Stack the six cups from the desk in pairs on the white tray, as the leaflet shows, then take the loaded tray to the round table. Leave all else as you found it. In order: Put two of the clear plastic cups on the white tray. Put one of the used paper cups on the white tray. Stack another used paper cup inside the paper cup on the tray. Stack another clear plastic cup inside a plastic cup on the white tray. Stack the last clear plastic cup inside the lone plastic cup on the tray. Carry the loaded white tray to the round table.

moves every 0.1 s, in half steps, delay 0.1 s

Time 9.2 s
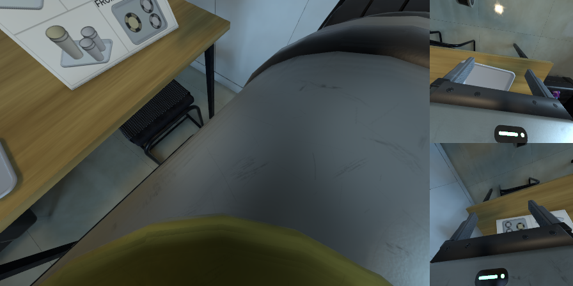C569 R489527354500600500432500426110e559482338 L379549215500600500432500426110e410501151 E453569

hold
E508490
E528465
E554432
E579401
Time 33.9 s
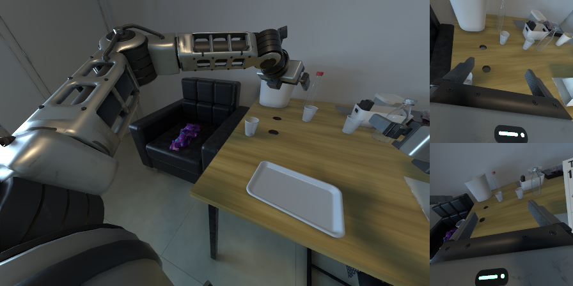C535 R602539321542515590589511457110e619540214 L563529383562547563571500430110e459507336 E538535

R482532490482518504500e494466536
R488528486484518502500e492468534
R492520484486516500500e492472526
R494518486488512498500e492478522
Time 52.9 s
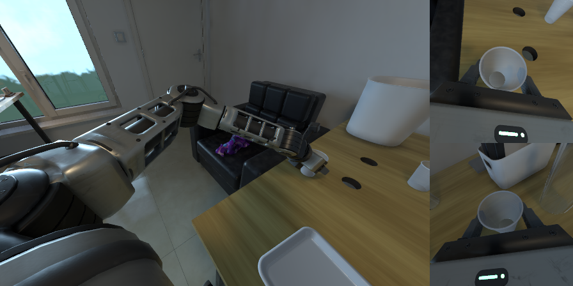C535 R710588287587547518520500402074e611559226 L591590347574562528535500406074e482532337 E538535

hold
R500500500500500500497 L500500500500500500497
hold
R500500500500500500497 L500500500500500500497
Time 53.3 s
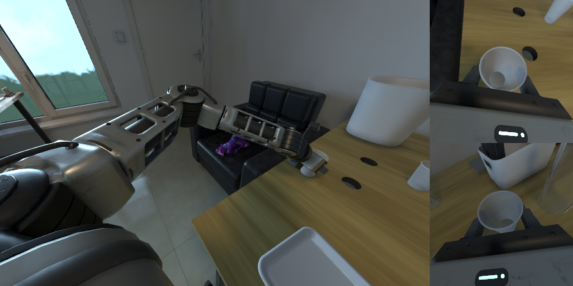C535 R710588287587547518520500402068e611559226 L591590347574562528535500406068e482532337 E538535

hold
R500500500500500500497 L500500500500500500497
hold
R500500500500500500497 L500500500500500500497
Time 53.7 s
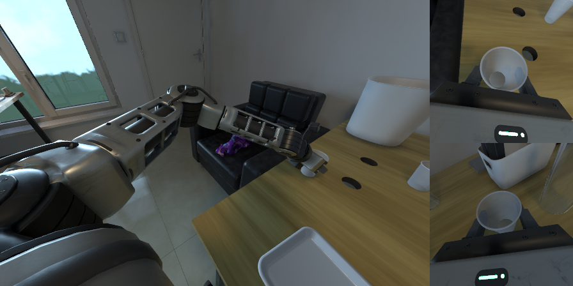C535 R710588287587547518520500402061e611559226 L591590347574562528535500406062e482532337 E538535

hold
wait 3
R500496500e500494500 L500496500e502492500
R500486500e500484500 L500486500e502482500
R500472500e500472500 L500474500e502472500
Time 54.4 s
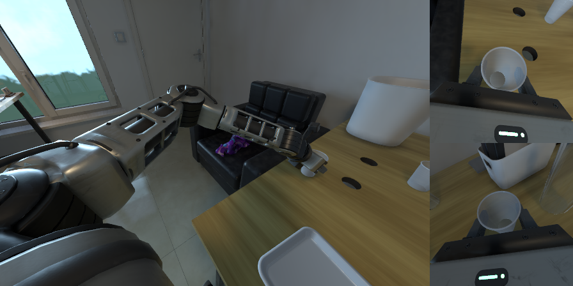C535 R710588287587547518520500402060e611558226 L591590347574562528535500406061e482531337 E538535

R500462500e500464498 L500462500e500462500
R500452500e502460496 L500450500e500454500
R500454500e502462498 L500454500e500458500
R500462500e500464500 L500464500e500464500
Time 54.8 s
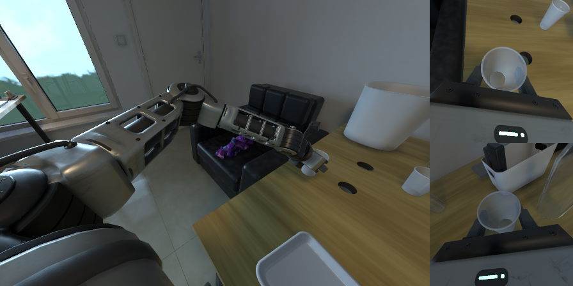C535 R710586287587547518520500402060e612557226 L591588347574562528535500406061e482529337 E538535

R500466502e498464500 L500466500e500466500
R500466500e500464500 L500466500e500466500
R500464500e500464500 L500464500e500464500
R500462500e500464500 L500462500e500462500
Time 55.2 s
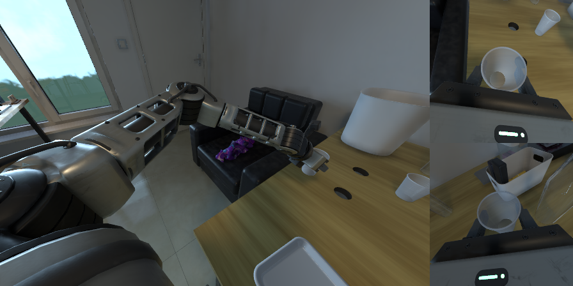C535 R710586287587547518520500402060e612557226 L591588347574562528535500406061e482530337 E538535

R500466500e500464500 L500464500e500464500
R500468500e498464500 L500468500e500466500
R500462500e500462500 L500464500e500464500
R500462502e500462500 L500462500e500462500
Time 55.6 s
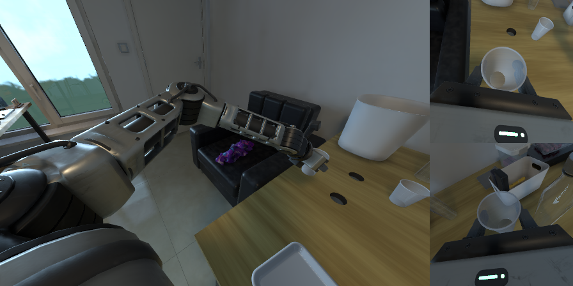C535 R710587287587547518520500402060e612557226 L591588347574562528535500406061e482530337 E538535

R500466500e500466500 L500466500e500466500
R500474500e498468500 L500472500e502470500
R500484500e496474502 L500484500e502480500
L500496500
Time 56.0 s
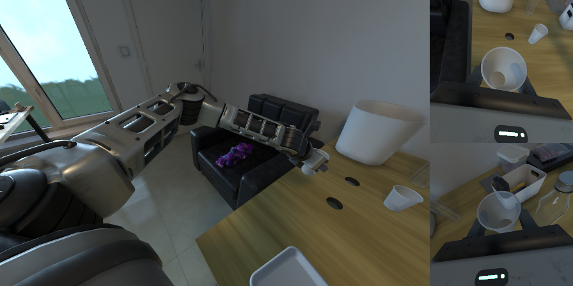C535 R710587287587547518520500402060e612557226 L591589348574562528535500406061e482531337 E538535

R500500500
R500496500 L500496500
R500492498e500494498 L500492500e500494500
R500492498 L500492500
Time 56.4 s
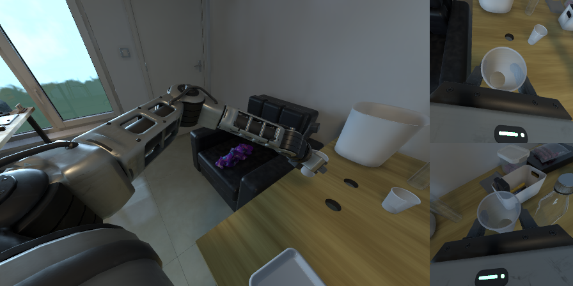C535 R710588287587547518520500402060e611558226 L591589347574562528535500406061e482531337 E538535

R500492500 L500492500
R500492502e500492500 L500492500e500490500
R502490500e500488500 L500490500e500488500
R500490500e500488500 L500490500e500490500
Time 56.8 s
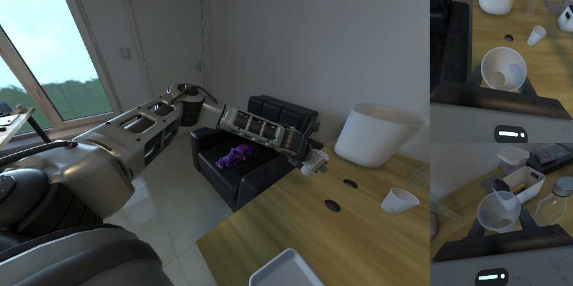C535 R710588287587547518520500402060e612558226 L591589347574562528535500406061e482531337 E538535

R500492500e498490500 L500492500e500492500
R500492500 L500492500
R500492500e500492500 L500492500e500492500
R500492500 L500492500
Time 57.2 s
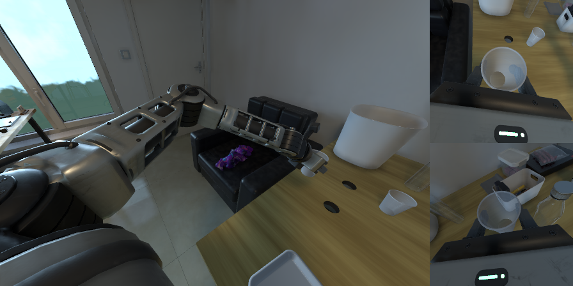C535 R710588287587547518520500402060e612558227 L591589347574562528535500407061e482531337 E538535

R500492498e500492500 L500494500e500492500
R500496500 L500496500
L500496500
hold
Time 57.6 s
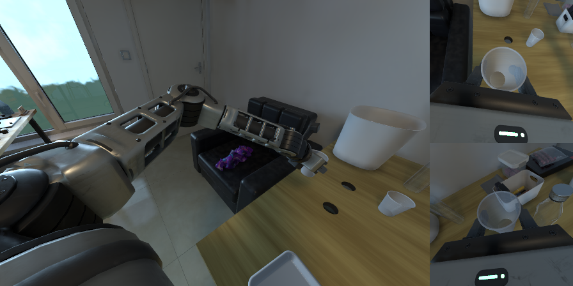C535 R710588287587547518520500402060e611559227 L591590347574562528535500406061e483532337 E538535

R500498500
hold
hold
R490498510500496500500
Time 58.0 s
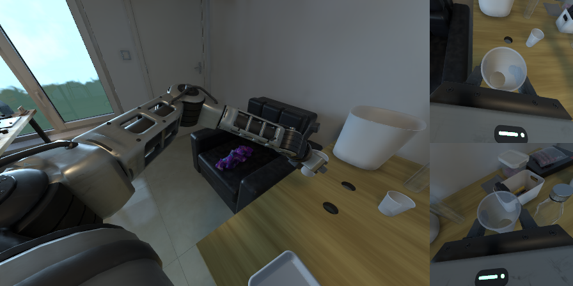C535 R710588287587547518520500402060e611558227 L591590347574562528535500406061e482532337 E538535

R478496520500494500500
R464496532500492500500
R453498541500488500500
R439498549500484500500
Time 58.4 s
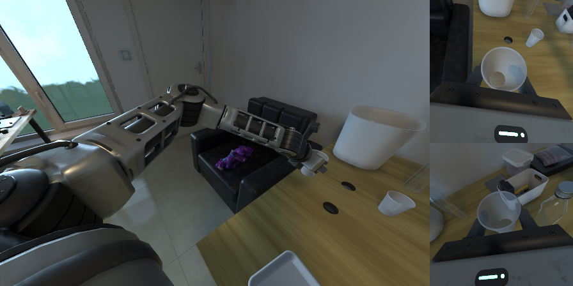C535 R704587292586547522525500403060e611562224 L591590347574562528535500406061e482532337 E538535

R429500551500482500500
R423498549500480500500
R421496547500480502500
R421496541500480502500
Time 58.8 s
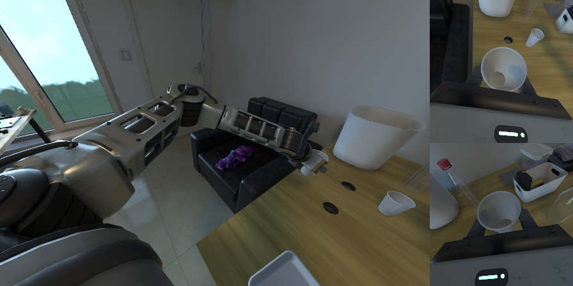C535 R688587303582547534539500408060e610566220 L591590347574562528535500406061e482532337 E538535

R422500535500480500500
R426500525500480500500
R430500517500482500500
R430500511500482500500
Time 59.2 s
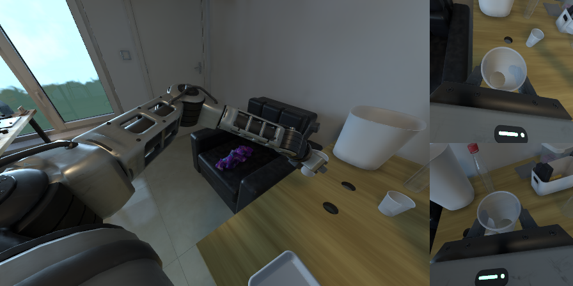C535 R671586310575547546552500415060e610570216 L591590347574562528535500406061e482532337 E538535

R426500509500482500500
R424502505500484500500
R422506501500484500500
R420506497500484500500
